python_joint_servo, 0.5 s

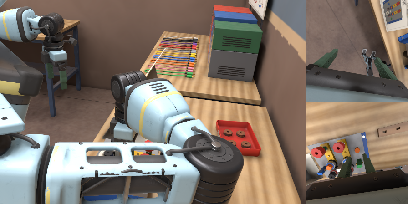R joints 105 32 -84 118 85 -95 134, 404 -102 159, 0 0 -100, -75 -66 0, 34. L joints 115 75 -86 118 -87 95 -137, 412 381 208, 0 0 -100, 0 -100 0, 110. Torso joints 444. Base. Camera 29 -636 654, 58 68 -45, 78 -62 6
right.servo_j([1.828, 0.561, -1.465, 2.056, 1.485, -1.657, 2.330])
right.gripper.move(0.034)
left.servo_j([2.001, 1.311, -1.500, 2.051, -1.510, 1.662, -2.398])
left.gripper.move(0.110)
torso.move(0.444)
base.move(0.000, 0.000, 0.000)

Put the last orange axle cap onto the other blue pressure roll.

right.servo_j([1.770, 0.564, -1.500, 2.041, 1.418, -1.618, 2.314])
